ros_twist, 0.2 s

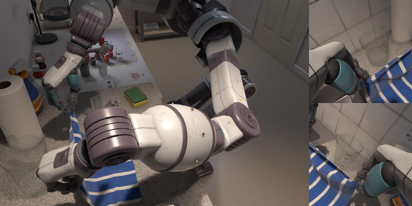R 730 455 309, -1 11 -99, 94 34 3, 0, tips 20 51 152, 31 65 155, 6 59 151. L 731 718 287, -5 -21 -98, -98 17 2, 0, tips 20 -51 152, 30 -65 156, 6 -55 151. Camera 650 1127 832, -22 -75 -63, -96 28 1

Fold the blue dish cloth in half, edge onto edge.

right_twist: {linear: {x: -0.093, y: 0.004, z: -0.040}, angular: {x: 0.00, y: 0.00, z: 0.00}}
right_gripper: {position: 0.000}
right_thumb: {thumb_x: 0.000, thumb_y: 0.000, thumb_z: 0.000}
right_index: {index_x: 0.000, index_y: 0.000, index_z: 0.000}
right_middle: {middle_x: 0.000, middle_y: 0.000, middle_z: 0.000}
left_twist: {linear: {x: -0.090, y: 0.004, z: -0.041}, angular: {x: 0.00, y: 0.00, z: 0.00}}
left_gripper: {position: 0.000}
left_thumb: {thumb_x: 0.000, thumb_y: 0.000, thumb_z: 0.000}
left_index: {index_x: 0.000, index_y: 0.000, index_z: 0.000}
left_middle: {middle_x: 0.000, middle_y: 0.000, middle_z: 0.000}
